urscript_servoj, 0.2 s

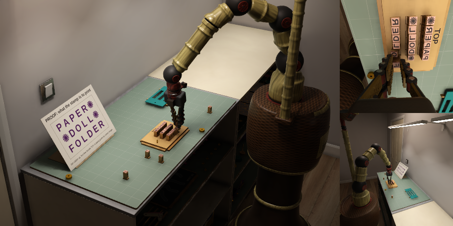R joints -45 18 38 86 -10 47 -37, 435 350 990, -1 -18 -98, 100 -2 -1, 15. Torso joints 328. Base. Camera -509 2116 2228, 42 -75 -51, -87 -49 0
servoj([-0.7771, 0.3104, 0.6629, 1.4963, -0.1734, 0.8121, -0.6476])
rq_move(226)
set_torso([0.328])
set_base([0.000, 0.000, 0.0000])

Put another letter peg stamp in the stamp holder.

servoj([-0.7793, 0.3164, 0.6655, 1.4945, -0.1805, 0.8113, -0.6403])
rq_move(237)
set_base([0.000, 0.000, 0.0002])
